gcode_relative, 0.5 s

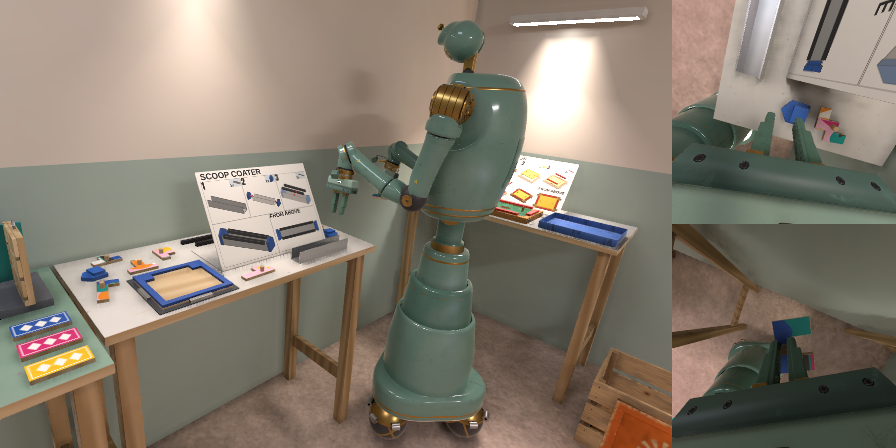R 357 -232 97, 26 6 -96, 26 -97 1, 11. L 388 187 109, 4 17 -98, 97 -25 0, 26. Base. Camera -144 1461 516, 37 -87 -32, -91 -41 8

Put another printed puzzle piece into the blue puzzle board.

T1 G91 G1 X0.0 Y0.0 Z0.0 A0.0 B0.0 C0.0 S0.0
T2 G91 G1 X67.6 Y-30.2 Z-10.3 A-0.1 B-0.2 C-0.4 S26.0
